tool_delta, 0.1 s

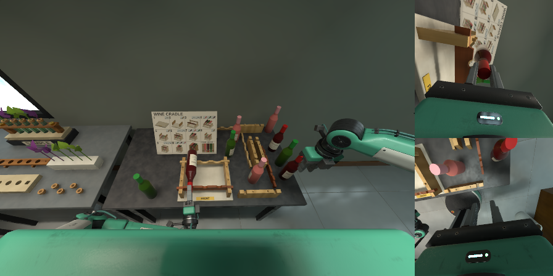R 396 506 269, 0 100 0, 100 0 2, 29. L -89 687 254, -9 -2 100, 0 -100 -2, 27. Base. Head 0 49. Camera 826, 0 76 65, 100 0 0

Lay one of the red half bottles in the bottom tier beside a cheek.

R500500500 L500487499497500500473 B500500500 E501501
